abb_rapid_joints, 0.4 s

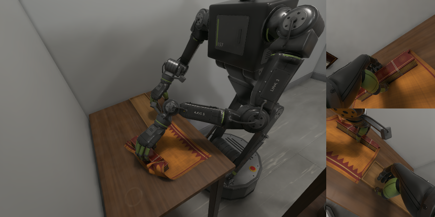R joints 18 25 -38 124 8 -92 41, 418 -115 64, 0 0 -100, 100 8 0, 20, tips 15 29 124, 21 65 125, 4 64 125, -13 65 121, -27 67 109. L joints 33 9 -44 83 -13 -69 56, 598 78 25, 25 4 -97, -95 -17 -26, 42, tips 17 -12 124, 21 -70 125, 4 -69 126, -12 -69 122, -28 -67 109. Torso joints 448. Base. Camera 652 504 549, -29 -75 -60, -88 45 -14
T_ROB_R: MoveAbsJ [18.1,25.0,-38.2,124.4,8.4,-92.4,41.1], vmax, fine, tool0;
T_ROB_R: g_MoveTo 20.4;
T_ROB_R: Set_thumb [14.8,29.1,124.5];
T_ROB_R: Set_index [21.2,64.6,125.4];
T_ROB_R: Set_middle [3.9,64.3,125.2];
T_ROB_R: Set_ring [-12.5,65.3,121.4];
T_ROB_R: Set_little [-27.4,67.2,109.1];
T_ROB_L: MoveAbsJ [32.6,8.8,-43.5,82.6,-13.4,-69.0,56.1], vmax, fine, tool0;
T_ROB_L: g_MoveTo 41.8;
T_ROB_L: Set_thumb [16.6,-12.3,124.5];
T_ROB_L: Set_index [21.2,-69.6,125.5];
T_ROB_L: Set_middle [3.8,-68.8,125.6];
T_ROB_L: Set_ring [-12.2,-69.0,121.5];
T_ROB_L: Set_little [-27.9,-67.2,108.8];
Set_torso [448.3];
Set_base [0.0,0.0,0.0];

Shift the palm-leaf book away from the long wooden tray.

T_ROB_R: MoveAbsJ [18.1,25.0,-38.2,124.3,8.4,-92.3,41.0], vmax, fine, tool0;
T_ROB_R: g_MoveTo 20.3;
T_ROB_R: Set_thumb [14.8,29.4,124.4];
T_ROB_R: Set_index [21.1,64.1,124.9];
T_ROB_R: Set_middle [3.9,63.7,125.9];
T_ROB_R: Set_ring [-12.5,65.0,121.2];
T_ROB_R: Set_little [-27.2,67.0,109.1];
T_ROB_L: MoveAbsJ [36.8,7.1,-42.4,73.7,-11.7,-63.7,54.9], vmax, fine, tool0;
T_ROB_L: g_MoveTo 27.1;
T_ROB_L: Set_thumb [16.2,-31.9,121.5];
T_ROB_L: Set_index [21.0,-60.8,123.6];
T_ROB_L: Set_middle [4.1,-62.6,123.8];
T_ROB_L: Set_ring [-12.0,-67.4,121.3];
T_ROB_L: Set_little [-27.4,-66.9,109.5];
